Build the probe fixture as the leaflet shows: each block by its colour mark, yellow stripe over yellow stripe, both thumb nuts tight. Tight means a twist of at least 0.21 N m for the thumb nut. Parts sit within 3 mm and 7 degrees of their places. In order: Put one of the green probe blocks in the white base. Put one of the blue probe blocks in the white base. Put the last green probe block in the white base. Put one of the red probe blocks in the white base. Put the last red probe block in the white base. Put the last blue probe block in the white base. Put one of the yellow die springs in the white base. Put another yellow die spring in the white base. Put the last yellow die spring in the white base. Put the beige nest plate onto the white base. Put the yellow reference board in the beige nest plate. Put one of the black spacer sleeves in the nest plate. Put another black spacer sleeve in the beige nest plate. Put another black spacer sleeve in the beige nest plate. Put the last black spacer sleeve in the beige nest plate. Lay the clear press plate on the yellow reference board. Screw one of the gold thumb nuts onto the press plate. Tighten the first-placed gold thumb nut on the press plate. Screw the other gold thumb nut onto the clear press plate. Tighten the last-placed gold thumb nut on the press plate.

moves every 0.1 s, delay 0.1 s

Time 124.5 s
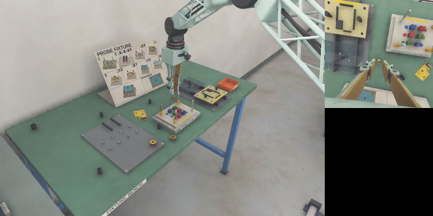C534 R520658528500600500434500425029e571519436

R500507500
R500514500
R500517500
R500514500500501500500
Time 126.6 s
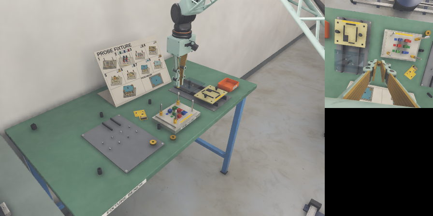C534 R527641516499600502433501425015e577499426

R525495455
R523497458
R520497463
R517499470
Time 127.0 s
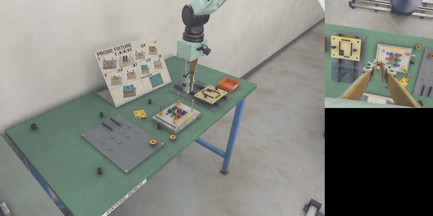C534 R538638497499600503433501425015e583483415

R513501477
R508505486
R504508494
R501506499
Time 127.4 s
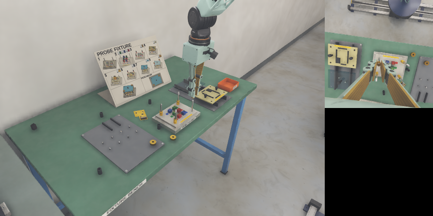C534 R543639489499600501433500425015e586477410

hold
hold
R500500500
R500501500
R500504500
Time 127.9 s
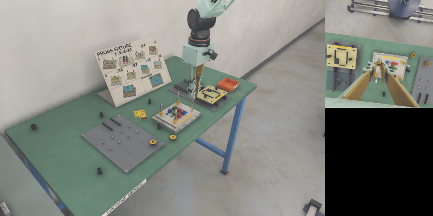C534 R543640489500600500433500425015e586478411

R500509500
R500512500
R500512499
R500517499
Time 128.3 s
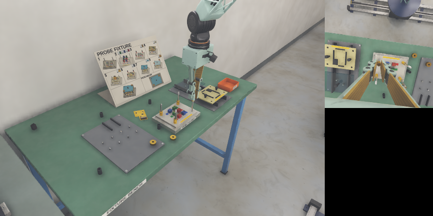C534 R543644489500600500433500425015e585480412

R500522500
R499526500
R500525500
R500520500
